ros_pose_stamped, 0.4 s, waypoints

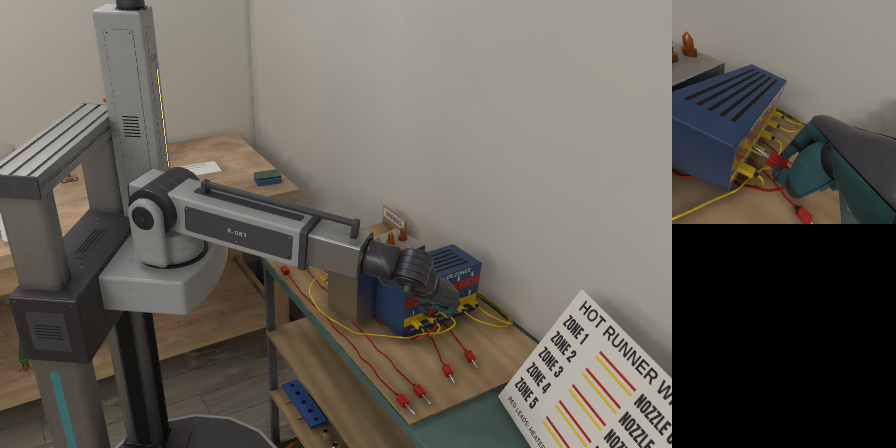R 652 -32 973, -16 23 -96, 82 57 0, 0, tips 16 41 122, 15 65 123, 7 33 70, -8 29 63, -17 31 56. Base. Camera 555 -1292 1884, -8 87 -48, 99 10 1
pose: {position: {x: 0.6521, y: -0.0318, z: 0.9734}, orientation: {x: -0.457, y: -0.878, z: -0.063, w: 0.126}}
gripper: {position: 0.0000}
thumb: {thumb_x: 0.0163, thumb_y: 0.0412, thumb_z: 0.1216}
index: {index_x: 0.0153, index_y: 0.0649, index_z: 0.1226}
middle: {middle_x: 0.0070, middle_y: 0.0325, middle_z: 0.0696}
ring: {ring_x: -0.0078, ring_y: 0.0288, ring_z: 0.0632}
little: {little_x: -0.0169, little_y: 0.0313, little_z: 0.0559}
base: {forward: 0.0000, left: 0.0000, turn_left: 0.000}

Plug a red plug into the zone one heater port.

pose: {position: {x: 0.6523, y: -0.0323, z: 0.9735}, orientation: {x: -0.395, y: -0.907, z: -0.059, w: 0.134}}
gripper: {position: 0.0003}
thumb: {thumb_x: 0.0188, thumb_y: 0.0650, thumb_z: 0.1097}
index: {index_x: 0.0203, index_y: 0.0374, index_z: 0.1131}
middle: {middle_x: 0.0070, middle_y: 0.0325, middle_z: 0.0695}
ring: {ring_x: -0.0086, ring_y: 0.0292, ring_z: 0.0630}
little: {little_x: -0.0162, little_y: 0.0314, little_z: 0.0560}
base: {forward: 0.0001, left: 0.0001, turn_left: -0.001}
